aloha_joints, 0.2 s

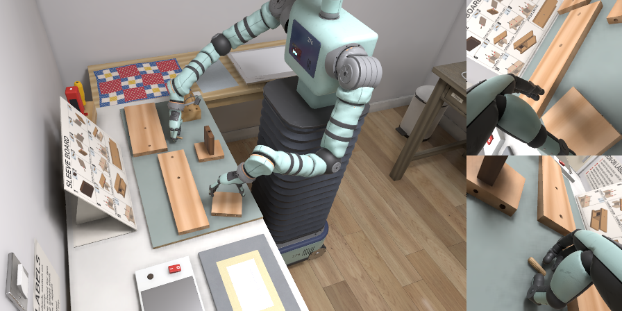R joints 44 32 -52 71 85 -54 -13, 519 -105 872, 0 0 -100, 52 85 0, 9, tips 14 24 90, 15 55 91, 5 36 62. L joints 11 12 11 108 60 -103 8, 449 282 942, 0 0 -100, -92 40 0, 81, tips 13 11 103, 18 -89 104, 4 -89 106. Torso joints 369. Base. Camera 746 980 1867, -29 -65 -70, -93 36 5
[0.192, 0.215, 0.197, 1.884, 1.052, -1.796, 0.141, 1.00, 0.013, 0.011, 0.103, 0.018, -0.089, 0.104, 0.004, -0.089, 0.106, 0.768, 0.565, -0.910, 1.246, 1.475, -0.935, -0.230, 0.11, 0.014, 0.024, 0.090, 0.015, 0.055, 0.091, 0.005, 0.036, 0.062, 0.369, 0.000, 0.000, 0.000]

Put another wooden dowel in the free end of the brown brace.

[0.193, 0.215, 0.197, 1.883, 1.052, -1.797, 0.142, 1.00, 0.012, 0.011, 0.103, 0.018, -0.089, 0.104, 0.004, -0.090, 0.106, 0.769, 0.559, -0.911, 1.237, 1.474, -0.932, -0.235, 0.12, 0.014, 0.024, 0.091, 0.015, 0.055, 0.091, 0.005, 0.036, 0.062, 0.369, 0.000, 0.000, 0.000]
